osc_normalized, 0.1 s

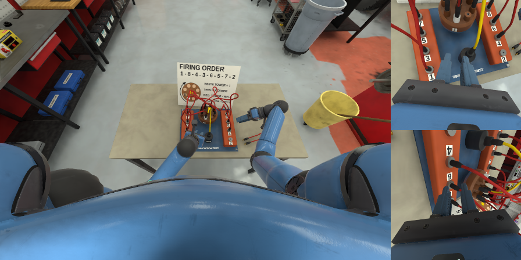R 523 -279 126, 7 72 -69, -23 68 69, 23. L 406 -19 170, 62 -25 -74, -37 -93 0, 23. Base. Head 0 63. Camera 93 0 832, 45 0 -89, 0 -100 0

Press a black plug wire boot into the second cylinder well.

[-0.011, -0.007, -0.045, -0.065, -0.070, 0.132, 0.50, 0.000, 0.000, 0.000, 0.000, 0.000, 0.000, 0.52, 0.000, 0.000, 0.000, 0.000, 0.000]
